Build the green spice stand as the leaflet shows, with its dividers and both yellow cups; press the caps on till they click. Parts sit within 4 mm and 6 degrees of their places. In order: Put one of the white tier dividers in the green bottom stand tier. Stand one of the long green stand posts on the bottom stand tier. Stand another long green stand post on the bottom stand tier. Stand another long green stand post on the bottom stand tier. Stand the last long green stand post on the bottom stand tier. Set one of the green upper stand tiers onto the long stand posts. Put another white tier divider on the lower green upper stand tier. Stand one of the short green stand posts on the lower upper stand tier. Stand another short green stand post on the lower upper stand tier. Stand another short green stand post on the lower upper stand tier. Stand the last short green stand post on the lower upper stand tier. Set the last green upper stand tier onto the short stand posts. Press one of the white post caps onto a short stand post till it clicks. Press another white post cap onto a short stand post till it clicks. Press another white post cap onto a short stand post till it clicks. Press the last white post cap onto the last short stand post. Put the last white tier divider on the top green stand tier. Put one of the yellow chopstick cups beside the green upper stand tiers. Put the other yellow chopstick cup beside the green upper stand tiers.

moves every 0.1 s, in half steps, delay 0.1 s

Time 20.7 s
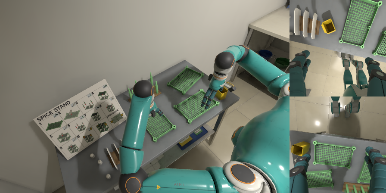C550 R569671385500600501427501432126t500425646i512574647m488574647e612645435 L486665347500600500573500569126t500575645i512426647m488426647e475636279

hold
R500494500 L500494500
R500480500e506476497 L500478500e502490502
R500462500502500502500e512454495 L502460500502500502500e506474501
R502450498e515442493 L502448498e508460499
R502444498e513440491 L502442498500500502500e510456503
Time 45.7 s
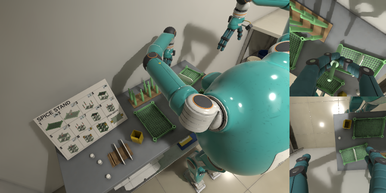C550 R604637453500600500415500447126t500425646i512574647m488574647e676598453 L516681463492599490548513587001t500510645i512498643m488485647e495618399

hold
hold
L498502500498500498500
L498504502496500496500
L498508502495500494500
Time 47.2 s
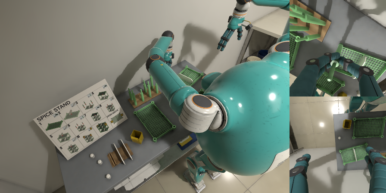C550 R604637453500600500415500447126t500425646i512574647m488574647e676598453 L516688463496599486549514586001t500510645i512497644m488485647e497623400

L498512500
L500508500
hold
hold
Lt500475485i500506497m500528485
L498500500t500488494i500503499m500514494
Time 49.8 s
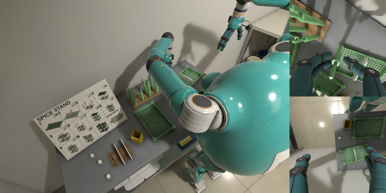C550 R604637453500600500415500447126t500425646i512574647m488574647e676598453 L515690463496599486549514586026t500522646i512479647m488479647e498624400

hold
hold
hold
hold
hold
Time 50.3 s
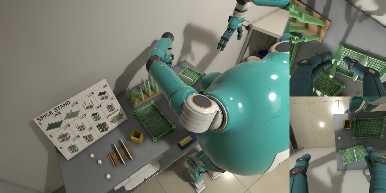C550 R604637453500600500415500447126t500425646i512574647m488574647e676598453 L515690463496599486549514586026t500522646i512479647m488479647e498624400

L500486500
L498470500
L498446500
L496428498t500503500i500497500m500497500
L478422500
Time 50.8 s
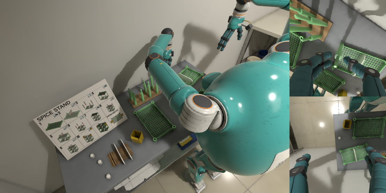C550 R604637453500600500415500447126t500425646i512574647m488574647e676598453 L515679463496599486549514586027t500522646i512478647m488478647e496618400

L455432496500498500500
L433454476502498500500
L417476456
L414492442502498502500
L418496435
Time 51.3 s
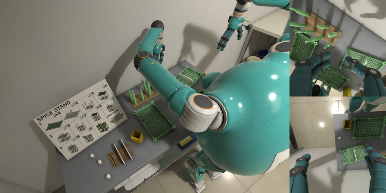C550 R604637453500600500415500447126t500425646i512574647m488574647e676598453 L497668455496599488547513587032t500525646i512476647m488476647e480611390

L421500431
L423504431500500500500
L423506431500498500500
L423506429500498500500
L425506429
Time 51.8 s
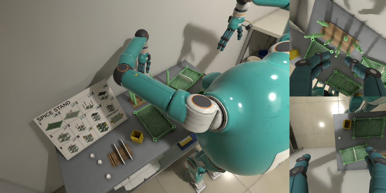C550 R604637453500600500415500447126t500425646i512574647m488574647e676598453 L475669436496599489546512588032t500525646i512476647m488476647e462611369

L425510431502500502500
L428514436
L436520444
L456522462
L476522480500498500500
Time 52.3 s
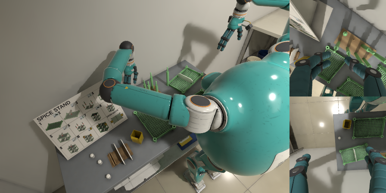C550 R604637453500600500415500447126t500425646i512574647m488574647e676598453 L457673420495599490546511588032t500525646i512476647m488476647e453612352

hold
L498504498
hold
hold
L502514500
L504528500
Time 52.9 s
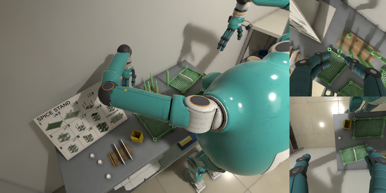C550 R604637453500600500415500447126t500425646i512574647m488574647e676598453 L456676419495599490546511588032t500525646i512476647m488476647e453613351

L504544500500502500500
L502550502
L500554500
L500550500t500495500i500505500m500504500
L500542500t500494500i500506500m500505500
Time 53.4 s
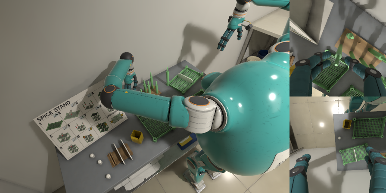C550 R604637453500600500415500447126t500425646i512574647m488574647e676598453 L457689419495599490546511588030t500524646i512477647m488476647e453619351

L500532500t500494500m500505500
L500518500t500494500i500506500m500505500
Lt500494500i500506500m500505500
Lt500494500i500506500m500505500
Lt500494500i500506500m500505500
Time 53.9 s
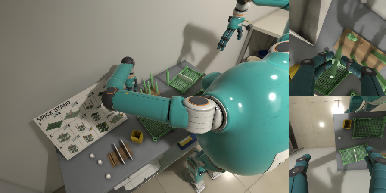C550 R604637453500600500415500447126t500425646i512574647m488574647e676598453 L457693419495599490546511588014t500515646i512485647m488483647e453622352

L500500500t500499500i500501500m500505500
Li500501499m500505500
Lt500492496i500507497m500504498
Lt500480491i500515494m500511495
Lt500475487i500519492m500515493
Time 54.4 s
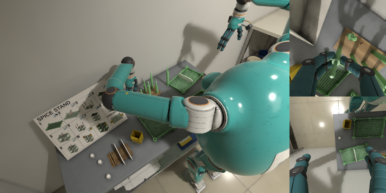C550 R604637453500600500415500447126t500425646i512574647m488574647e676598453 L457693419495599490546511588008t500512646i512487647m488488646e453622352

Lm500515493
L500492500m500516493
L500478500t500479489i500519492
L508464497
L519456490
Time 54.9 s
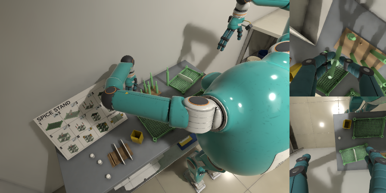C550 R604637453500600500415500447126t500425646i512574647m488574647e676598453 L457689419495599490546511588006t500511645i512487647m488488646e453619351

L545460486498502500500
L577470485
L600484493
L605492508500502500500
L605496524t500477488i500520491m500517492e521498556
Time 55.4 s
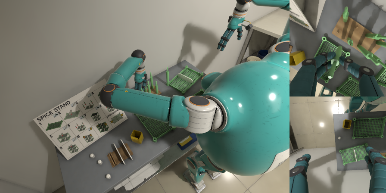C550 R604637453500600500415500447126t500425646i512574647m488574647e676598453 L475682417494599490547512587006t500511645i512487647m488488646e453616351

L603498532498502500500t500476487i500521491m500518491
L602498537
L600498541
L599496545500502500500
L599496545
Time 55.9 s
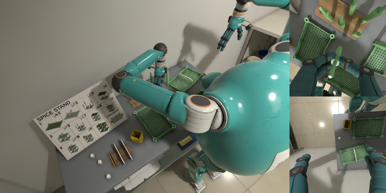C550 R604637453500600500415500447126t500425646i512574647m488574647e676598453 L504681426494599489548513587005t500511645i512488647m488488646e462617370

L600496543500502500500
L600494539
L600496533
L599500527502502500500
L578508517
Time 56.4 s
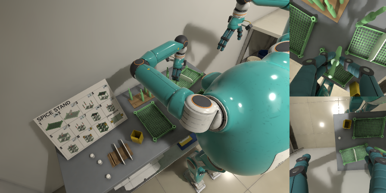C550 R604637453500600500415500447126t500425646i512574647m488574647e676598453 L531680437493599489550513586005t500511645i512488647m488488646e480618390

L547516508
L520518502
hold
hold
hold
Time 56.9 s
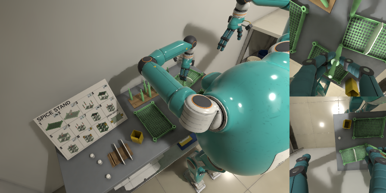C550 R604637453500600500415500447126t500425646i512574647m488574647e676598453 L541683438493599490550512586005t500511645i512488647m488488646e488620395

hold
L500504500
L502508502498500502500
L502510504
L502510504
L500512500
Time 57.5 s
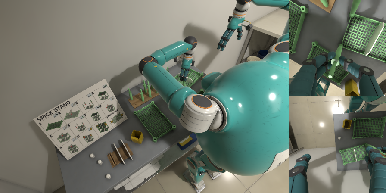C550 R604637453500600500415500447126t500425646i512574647m488574647e676598453 L541685439492599489550514586005t500511645i512488647m488488646e489621396

L500510500
L500510500
L502512500
L500512500
L500512500
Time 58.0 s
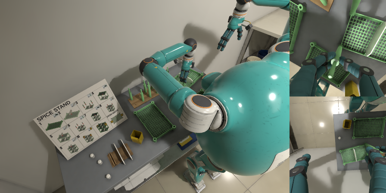C550 R604637453500600500415500447126t500425646i512574647m488574647e676598453 L541688439492599489550514585005t500511645i512488647m488488646e490623396

L500512500
L500510500
L500510500
L500508500
Li500521490m500519491
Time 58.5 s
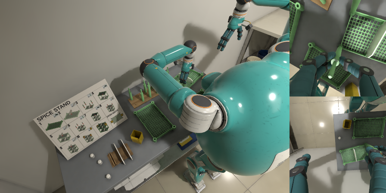C550 R604637453500600500415500447126t500425646i512574647m488574647e676598453 L541691439492599489550513585005t500511645i512488647m488488646e490624396

Lt500473484i500524488m500521489
Lt500471483i500525488m500522489
Lt500474485i500523489m500520490
Lt500488494i500511496m500509496
L500502500t500501500i500499500m500499500
Lt500502500i500498500m500498500
Lt500500499i500500499m500501500
Lt500501500i500499500m500499500
Lt500504500i500497500m500496500
L500500498t500510500i500492500m500490500
Lt500511500i500492500m500490500
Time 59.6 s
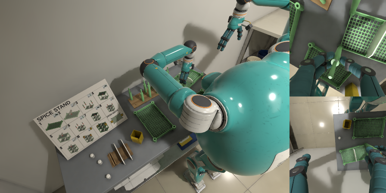C550 R604637453500600500415500447126t500425646i512574647m488574647e676598453 L541691439492599489550514585014t500515645i512484647m488484646e490625396

Lt500506500i500496500m500496500
Lt500501500
hold
Lm500501501
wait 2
Rt500501500i500499500m500499500 L500488500
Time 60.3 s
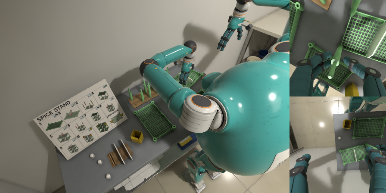C550 R604637453500600500415500447126t500425646i512574647m488574647e676598453 L541691439492599489550514585026t500522645i512478647m488478647e490624396

R498500500t500510500i500490500m500490500 L500472500
R486500499t500512500i500488500m500488500 L500448500
R468504499t500511499i500489499m500489499 L498432500
R440514500500500502500t500508499i500490499m500490499 L490420501
R418524500500500504500t500506500i500489500m500489500 L476420498502502498500
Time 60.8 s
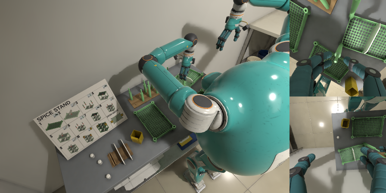C550 R597638453499600500415500447103t500439645i512559647m488559647e668600458 L540676439492599489550513586026t500522645i512479647m488479647e489616395

R403530499t500506500i500488500m500488500 L450434481504502498500
R398532500500500504500t500506500i500488500m500488500 L428458461504500498500
R395532498t500507500i500488500m500488500 L421476445504498496500
R397532498503500506500t500508500i500488500m500488500 L422486439504500496500
R397532498t500509500i500488500m500488500 L422492435502500498500
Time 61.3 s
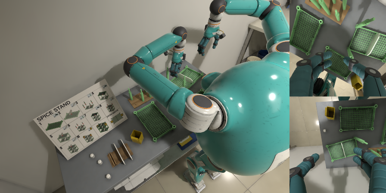C550 R569647454496600501415497447075t500449646i512541647m488541647e641607468 L522665428495600494551508586026t500522645i512479647m488479647e470610380

R397532498501500506500t500509500i500488500m500488500 L424496435502500498500
R397530498501500506500t500509500i500488500m500488500 L424498435502500498500
R397530498501498506500t500509500i500490500m500490500e413512494 L424498435502500498500
R397528498503498506500t500511500i500495500m500495500 L423500433502500498500
R398528500503500506500t500512500i500496500m500496500 L424500435502500498500
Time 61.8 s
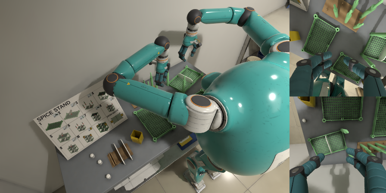C550 R543655454493600501416495447048t500461646i512526647m488526647e620612469 L503664412497600496551505586026t500522645i512479647m488479647e457610360

R398528500501500506500t500512500i500498500m500498500 L422502435502500498500
R396526502501500506500t500506499i500493499m500493499 L422504437504500498500
R396526502503500506500t500503500i500499500m500499500 L426508443
R396526502503500506500t500507498i500495499m500495499 L433510450502500500500
R396530504501500506500t500502500i500503500m500503500 L452514464
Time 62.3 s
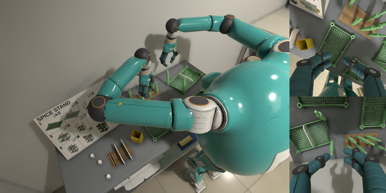C550 R514662454489599502416492447031t500473645i512522646m488522646e596615462 L482665395499600499551501586026t500522645i512479647m488479647e450608331

R398532506501500506500 L476514482
R404538507503500506500 L489510495500500500500
R416540506
R444538505 L500500500
R474530502
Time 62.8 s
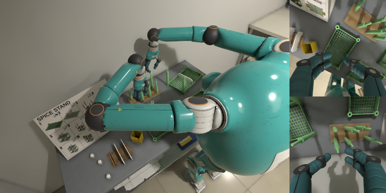C550 R488673455486599502416490447032t500475645i512524646m488524646e569619442 L476668391499600500551501586026t500522645i512479647m488479647e450608322

R490516505500500504500
hold
R500500502
hold
R502502500
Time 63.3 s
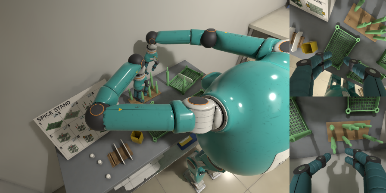C550 R487675456485599503416489447032t500475645i512524646m488524646e569620441 L477667391499600500551501586026t500522645i512479647m488479647e450608322

R505512506
R507524511
R507536509
R504546504
R502552502
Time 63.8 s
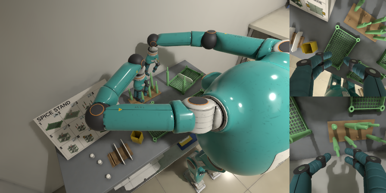C550 R488683457485599503416489447032t500475645i512524646m488524646e570625442 L477667391499600500551501586026t500522645i512479647m488479647e450608322

R500550500t500503500i500497500m500497500e500520496
R500542500t500504500i500496500m500496500 Le500494498
R500530502t500504500i500496500m500496500
R500516500t500504500i500496500m500496500
R500504500t500504500i500496500m500496500
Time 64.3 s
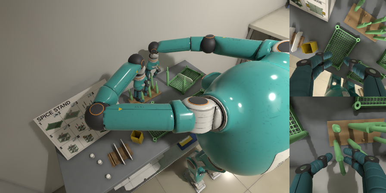C550 R488693458485599503416489447023t500480645i512520646m488520646e570629442 L477667391499600500551501586026t500522645i512479647m488479647e450607322

Rt500504500i500496500m500496500
Rt500504500i500496500m500496500
Rt500504500i500496500m500496500
Rt500504500i500496500m500496500
Rt500504500i500496500m500496500
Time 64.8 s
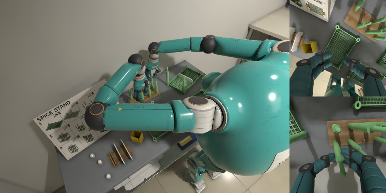C550 R488693458485599503416489447013t500485645i512515646m488515646e570629442 L477667391499600500551501586026t500522645i512479647m488479647e450607322

Rt500499500i500496500m500496500
Rt500505498i500496499m500497499
Rt500517492i500488495m500488495
Rt500528485i500481491m500481491
Rt500529483i500478489m500479489
R500498500i500477488m500478489
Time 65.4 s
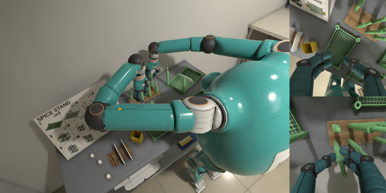C550 R488693458485599503416489447006t500489644i512513646m488512646e570629442 L477667391499600500551501586026t500522645i512479647m488479647e450607322

R500488500
R502474502
R511466509
R522464520
R544470540
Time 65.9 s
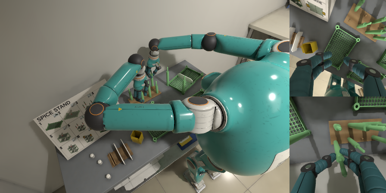C550 R491686460485599503416489447005t500489644i512512646m488511646e573626445 L477667391499600500551501586026t500522645i512479647m488479647e450607322

R566480556
R578486565
R580488565e577492553
R580490565498502500500
R580490563
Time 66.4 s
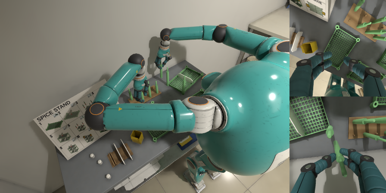C550 R511681476484599503416488447005t500489644i512512646m488511646e593625460 L477667391499600500551500586026t500522645i512479647m488479647e450607322

R584494562
R584494560 L500500500
R584494558500502500500
R586494556e576492521
R587496552498502500500e576490517
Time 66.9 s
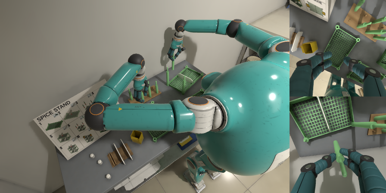C550 R535680492484599503415488448005t500489644i512512646m488511646e615624468 L477667391499600500551501586026t500522645i512479647m488479647e450607322

R589498550
R587502546498502500500
R578504541
R553510527500502498500
R530514515
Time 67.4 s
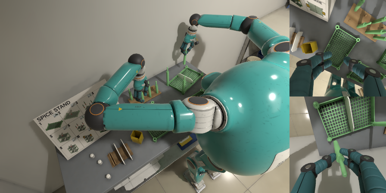C550 R556681503484599502414487450005t500489644i512512646m488511646e632624469 L477667391499600500551501586026t500522645i512479647m488479647e450607322

R511510507
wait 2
R500500500
hold
R502504502
R504508502
